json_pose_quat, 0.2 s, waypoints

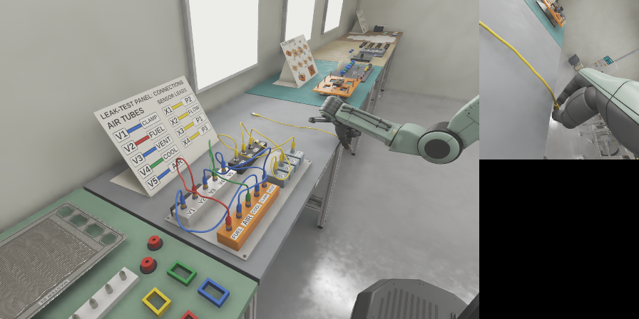R 515 -274 838, -28 -13 -95, -12 -98 16, 0, tips 18 40 148, 22 65 150, 8 53 80, -13 49 72. Base. Camera 373 808 1410, 45 -70 -55, -85 -53 -2
{"arm": {"position": [0.515, -0.274, 0.838], "rotation": [0.073, 0.985, -0.070, -0.136], "gripper": 0.000, "thumb": [0.018, 0.040, 0.148], "index": [0.022, 0.065, 0.150], "middle": [0.008, 0.053, 0.080], "ring": [-0.013, 0.049, 0.072]}, "base": [0.000, 0.000, 0.000]}

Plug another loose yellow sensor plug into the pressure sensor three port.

{"arm": {"thumb": [0.023, 0.066, 0.139], "index": [0.027, 0.040, 0.138], "middle": [0.008, 0.053, 0.077], "ring": [-0.013, 0.050, 0.069]}}
